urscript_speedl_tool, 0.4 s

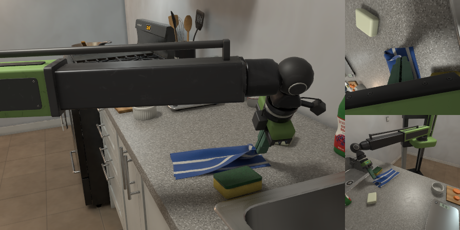R 206 382 804, -8 84 54, 12 55 -83, 2. Camera 435, -2 33 94, 100 5 0

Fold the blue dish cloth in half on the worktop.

speedl(in_tool([0.035, 0.039, 0.040, -0.45, -0.01, 0.00]), a=5)
rq_move(244)
